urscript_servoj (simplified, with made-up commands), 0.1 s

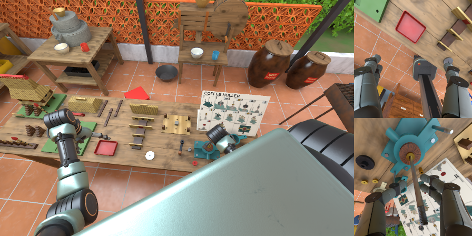R joints -25 15 110 -7 -76 -4, 321 -379 911, 18 -33 -93, 97 24 10, 29, tips 0 -23 145, 12 23 146, -12 22 146. L joints 24 0 79 0 -103 90, 545 237 1011, 0 0 -100, 0 -100 0, 126, tips 0 75 145, 12 -74 147, -12 -74 147. Torso joints 933. Base. Head -26 57. Camera 116 -30 1680, 48 -24 -84, -44 -90 0
right: servoj([-0.4402, 0.2700, 1.9206, -0.1214, -1.3233, -0.0688])
right: rq_move(197)
right: set_thumb([0.000, -0.023, 0.145])
right: set_index([0.012, 0.023, 0.146])
right: set_middle([-0.012, 0.022, 0.146])
left: servoj([0.4234, -0.0017, 1.3834, -0.0031, -1.8062, 1.5706])
left: rq_move(0)
left: set_thumb([0.000, 0.075, 0.145])
left: set_index([0.012, -0.074, 0.147])
left: set_middle([-0.012, -0.074, 0.147])
set_torso([0.933])
set_base([0.000, 0.000, 0.0000])
set_head([-0.4516, 1.0017])

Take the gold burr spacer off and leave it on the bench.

right: servoj([-0.4353, 0.1889, 1.8753, -0.1993, -1.2717, -0.0807])
right: rq_move(190)
right: set_thumb([0.000, -0.025, 0.145])
right: set_index([0.012, 0.024, 0.146])
right: set_middle([-0.012, 0.024, 0.146])
left: servoj([0.4244, -0.0025, 1.3814, -0.0037, -1.8059, 1.5708])
set_base([0.000, 0.000, 0.0004])
